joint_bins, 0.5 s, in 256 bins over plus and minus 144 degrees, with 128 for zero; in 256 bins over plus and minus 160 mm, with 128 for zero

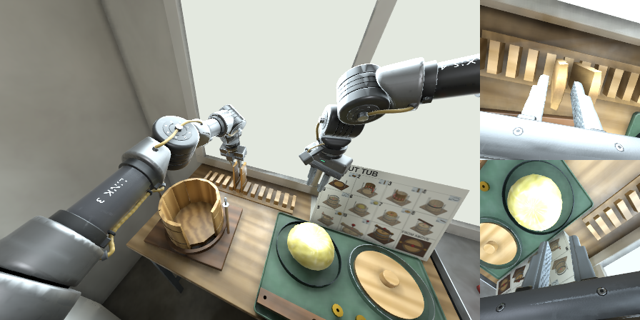R joints 130 22 -126 109 -60 29 -143, 500 -193 314, -1 -1 -100, 70 71 -1, 25. L joints 95 -6 -119 32 -63 21 -61, 738 85 179, 25 -8 -97, -29 -96 0, 30. Torso joints 753. Base. Camera 136 8 682, 78 7 -62, 9 -100 0

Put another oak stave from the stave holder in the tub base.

128 128 128 128 128 128 128 58 127 128 128 128 129 128 128 0 128 128 128 128
